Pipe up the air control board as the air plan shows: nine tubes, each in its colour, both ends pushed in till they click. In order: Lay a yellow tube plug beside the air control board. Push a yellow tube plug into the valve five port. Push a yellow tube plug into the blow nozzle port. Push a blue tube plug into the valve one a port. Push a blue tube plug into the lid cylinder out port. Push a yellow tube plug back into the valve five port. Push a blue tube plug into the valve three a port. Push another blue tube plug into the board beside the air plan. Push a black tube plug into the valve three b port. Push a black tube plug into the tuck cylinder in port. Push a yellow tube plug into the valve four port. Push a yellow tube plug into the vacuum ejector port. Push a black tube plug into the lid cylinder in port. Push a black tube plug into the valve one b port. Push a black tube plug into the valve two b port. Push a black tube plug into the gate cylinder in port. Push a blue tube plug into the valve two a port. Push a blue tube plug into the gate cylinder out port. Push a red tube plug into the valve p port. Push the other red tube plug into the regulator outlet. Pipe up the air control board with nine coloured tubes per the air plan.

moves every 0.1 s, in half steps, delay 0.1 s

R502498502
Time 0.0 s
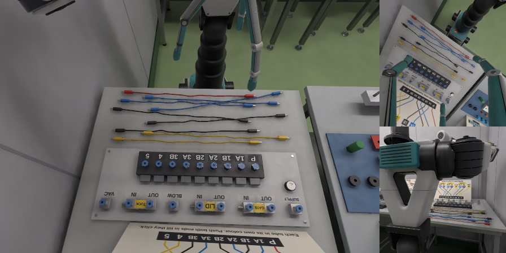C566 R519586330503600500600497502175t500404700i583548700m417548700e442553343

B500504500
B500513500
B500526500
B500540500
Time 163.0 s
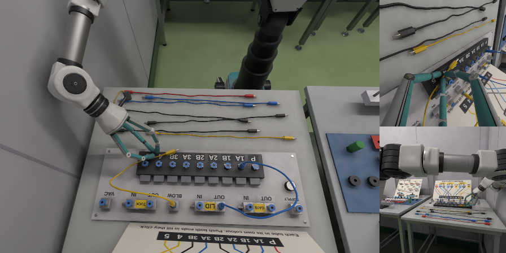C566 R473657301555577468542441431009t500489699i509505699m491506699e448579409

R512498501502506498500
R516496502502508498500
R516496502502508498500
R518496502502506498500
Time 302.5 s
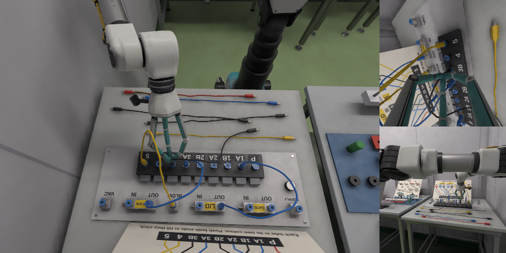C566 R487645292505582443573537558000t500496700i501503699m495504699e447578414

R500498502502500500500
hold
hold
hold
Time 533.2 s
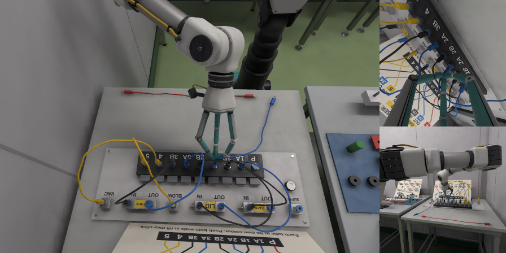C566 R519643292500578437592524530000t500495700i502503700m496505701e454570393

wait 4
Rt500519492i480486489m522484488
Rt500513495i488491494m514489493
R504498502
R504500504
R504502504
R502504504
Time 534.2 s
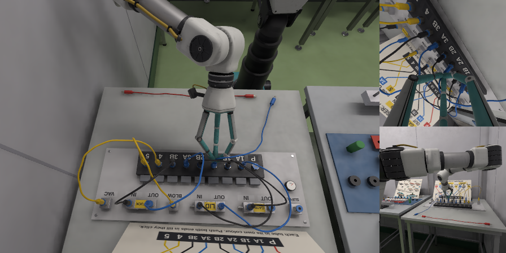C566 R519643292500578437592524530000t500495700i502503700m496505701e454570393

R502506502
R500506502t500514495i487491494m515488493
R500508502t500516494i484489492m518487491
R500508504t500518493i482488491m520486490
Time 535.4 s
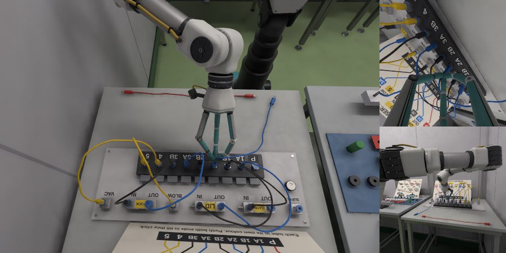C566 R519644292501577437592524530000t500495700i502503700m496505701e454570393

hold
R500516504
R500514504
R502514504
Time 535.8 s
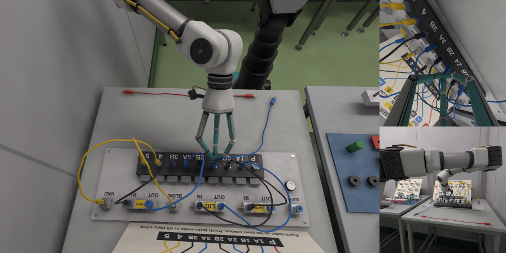C566 R519645292501577436592524530000t500495700i502503700m496505701e453571393

R502516504
R502518504
R500518504
R500518504
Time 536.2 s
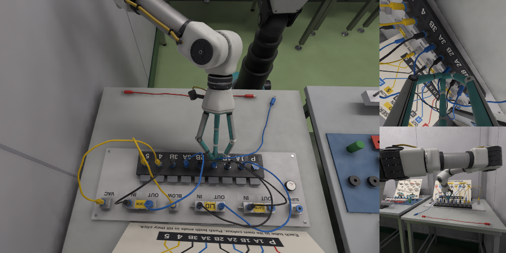C566 R519646292501577436592524530000t500495700i500502699m495503700e453571393

R500516504
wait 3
R500512504i479485488
R500508504
R500506504
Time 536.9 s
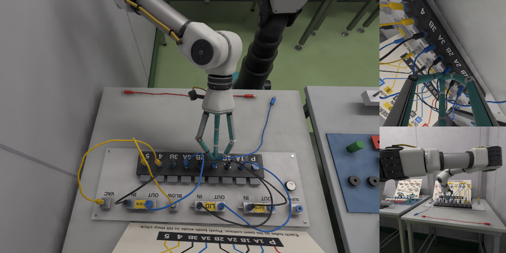C566 R519646293501577436592524530000t500495700i499502698m494502700e453571393

R500504504
R500502504
R500500504
R500500504
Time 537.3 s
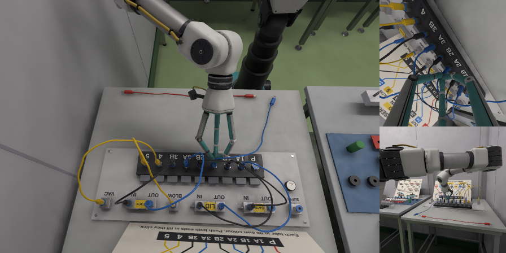C566 R519646293501577436592524530000t500495700i499502699m494502700e453571393

R500498504
R500494504
R500492504
R502490504
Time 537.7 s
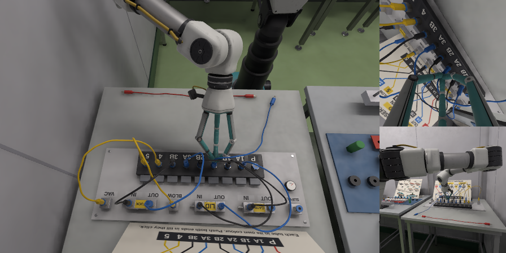C566 R519645293501578437592524530000t500495700i499502699m494502700e453571394

R502490504
R502490502
hold
R502496502
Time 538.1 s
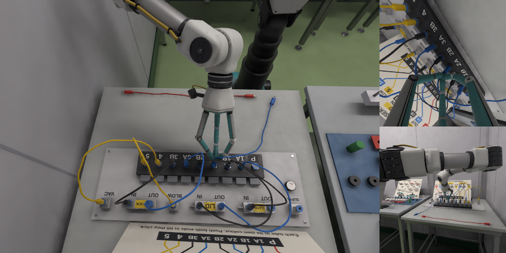C566 R519645293501578437592523530000t500495700i499503699m495502700e453571394

hold
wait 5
R502498504t500517492i485488491m521488489
R500500504t500502496i501497497m505497495
R501500506t500489499i514505500m492505499
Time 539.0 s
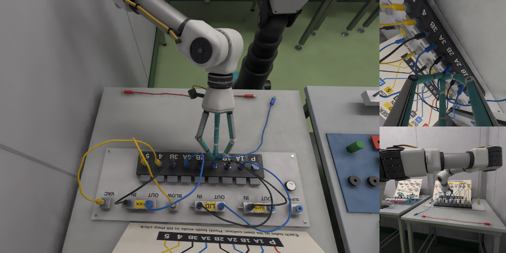C566 R519645293501578437592523530000t500495699i500503698m495503700e453571394

R501498508t500486500i516506501m488506499
R503496510i513506502m488507501
R503492510m495503501
R505490513
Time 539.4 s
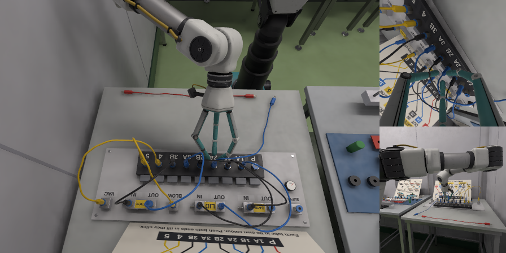C566 R519645294500578437592524530025t500481699i516509699m483510699e453571394

R505488513
R504490515
R504490515
R504490515
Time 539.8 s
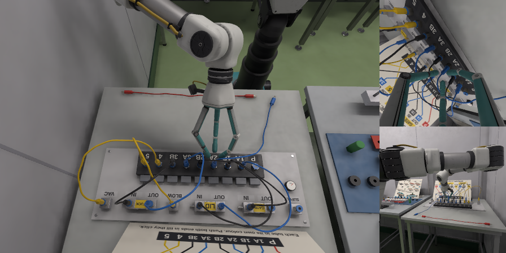C566 R519644296501578437592524530025t500481699i516509699m483510700e453571395

R504488515
R504488515
R504490515
R504490515
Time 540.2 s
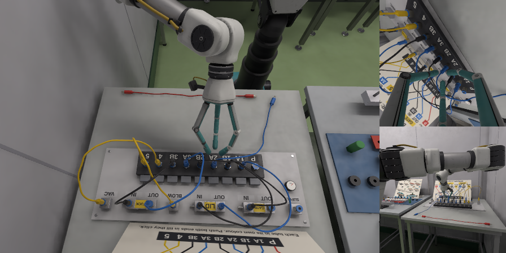C566 R520642298501578437592524530025t500481699i516509699m483510700e452571397

R504490515
R504488515
R504488515
R505488513
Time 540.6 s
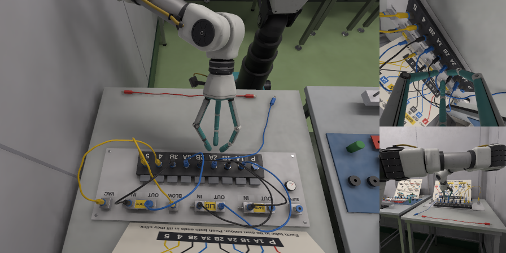C566 R520641300501578437592524530025t500481699i516509699m483510700e452571398

R505488513
R505488513
R505488513
R504488515
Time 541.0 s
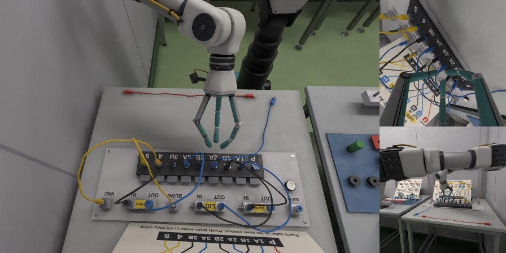C566 R520639302501578437592523530025t500481699i516509699m483510700e451571399

R503488512
R503492510
hold
hold
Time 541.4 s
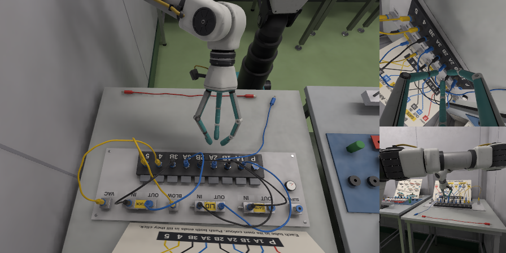C566 R520638303501578437592524530025t500481699i516509699m483510700e451571401

hold
R509492513506500499500t500501500i498499499m503499499
R515484524512502497500t500505499i493496498m508495498
R528476535521504494500t500501500i498499500m502499500
R537472545529506493500t500506498i492496498m507495497
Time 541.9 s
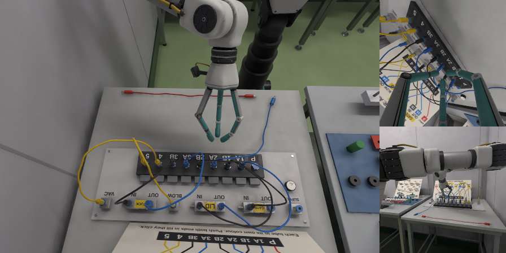C566 R522636307501581442593521530016t500484699i512507698m489507699e451570399

R547474550535506490500t500500501i502501501m498501501
R550476552540506488500t500502499i497498499m503498499
R555480549542508489500t500498501i504502502m496503502
R557486547544508489500t500499501
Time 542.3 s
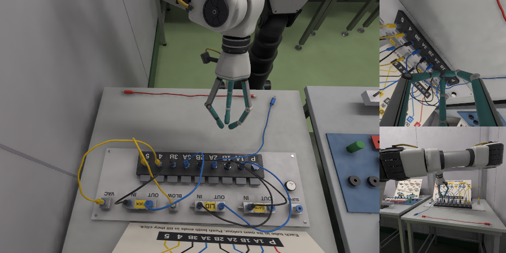C566 R529634315504590457595510530012t500486698i510506698m490506698e453567394

R560492541544508489500
R562496539542508489500
R562502537542508489500e530484445
R562506535542506489500e532486447
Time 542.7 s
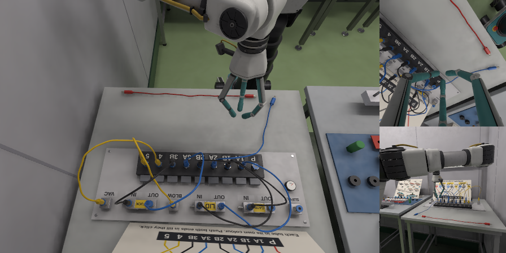C566 R540633324509598483597496526018t500484700i513508700m487508699e460564382

R563508533542506489500
R563512531542506489500
R563514529542508489500
R563516529542508489500t500501500
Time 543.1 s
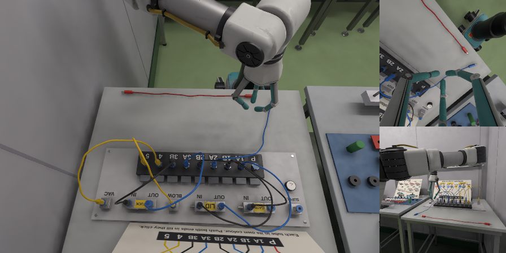C566 R549635330514599504597486521018t500484700i513508700m487508699e465563375

R559518527542508489500
R558522523542508489500i499499500m501499500
R556528521540508488500i499500500
R554534518540508488500t500501500
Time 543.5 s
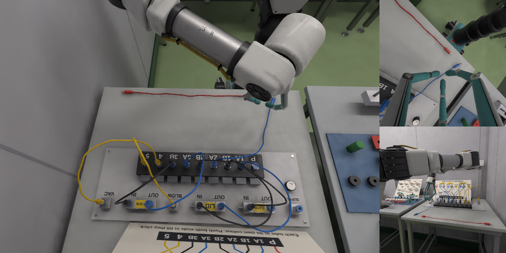C566 R561639336521593529596475510016t500485700i513507700m487507699e473567364

R552542516540508488500
R551548514542508489500
R545556515542508489500
R538562519540508488500
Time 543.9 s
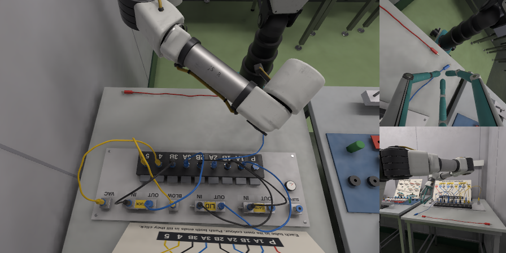C566 R568645339528584547595468500016t500486700i512507700m488507699e478573359

R529566524531506490500
R525566525523504493500
R519558524515504496500e511538495
R512546519508502497500
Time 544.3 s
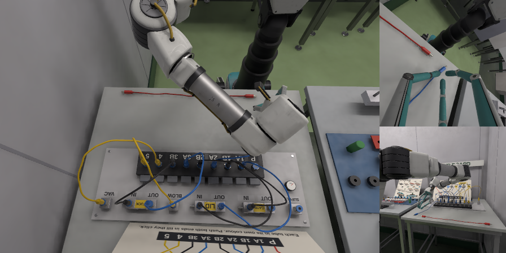C566 R574656344534572561593464491016t500486700i512507700m488507699e484585355

R507528513504502498500
hold
hold
hold
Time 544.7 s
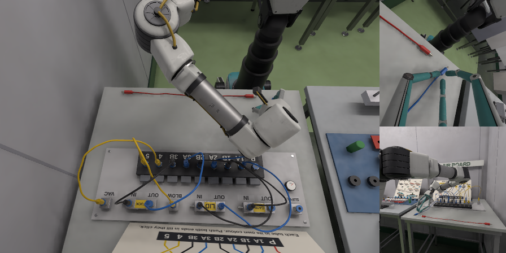C566 R575660345535570562593464489016t500486700i512507700m488507699e484587355

hold
R500500502
R500506502
R498510502
R498512500
R500512500
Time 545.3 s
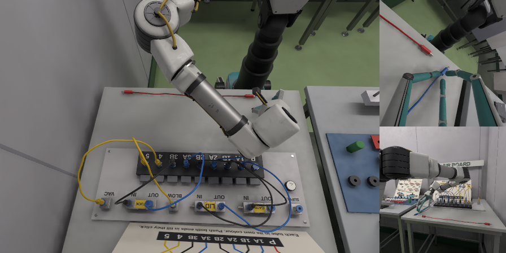C566 R574661345535570562593464489016t500486700i512507700m488507699e484587355

R500512502
R502510502
R502506500
R502504500
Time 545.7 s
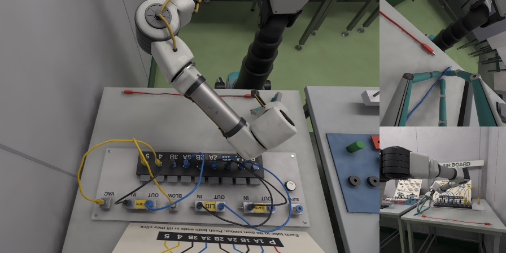C566 R574664345535570562593464489016t500486700i512507700m488507699e484588355

R502504500
R502504502
R502504502
R502498502t500499500
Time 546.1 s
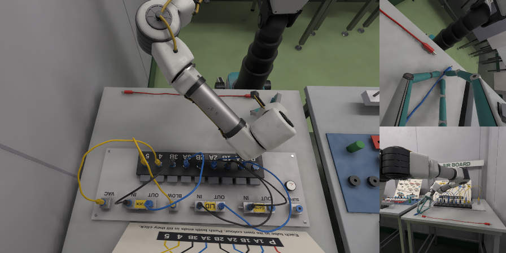C566 R574664345535570562593464489015t500487699i512507700m488507699e485589355

hold
Rt500498501
Rt500498501
hold
Rt500498500
Rt500503500i497498500m503499500
R502502502t500505500i496497500m504498500
R502504502i496497500m504498500
R502504502t500505500i495497500m504497500
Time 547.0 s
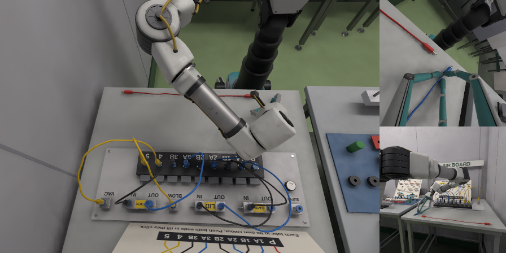C566 R574665345535570562593464489008t500490699i509505700m491506699e485589355

R502504502t500505500i495497500m504497500
R502504502t500504500i495497500m504497500
R502504502t500505500i495497500m504497500
Rt500505500i494496499m505496500
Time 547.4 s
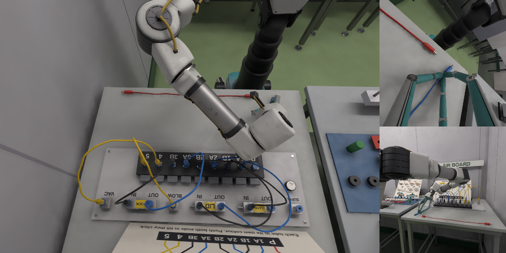C566 R574665345535570562593464489000t500494700i505503700m494505700e485589355

R502504502t500506500i493496499
Rt500504498i494496497m504496498
Rt500512495i484490492m514490493
Rt500519491i476485487m523485488
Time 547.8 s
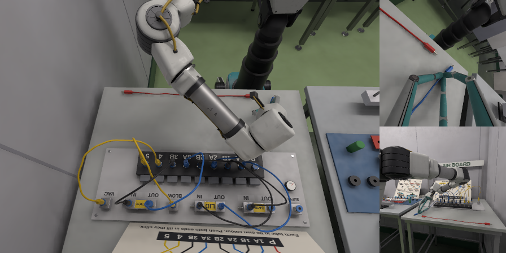C566 R574665345535570562593464489000t500495701i504504702m494505701e485589355

Rt500523490i472482484m528482485
Ri472482485m527483486
hold
R502500502
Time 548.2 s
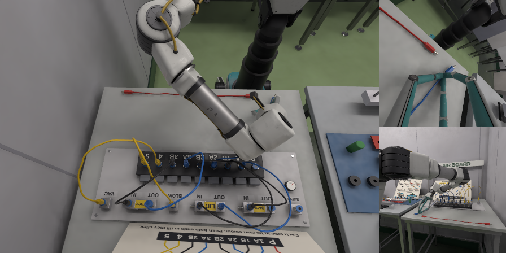C566 R574665345535570562593464489000t500497699i503504701m495505700e485589355

R502492500
R502482500
R502472500
R500468500t500516494i480486490m519487491
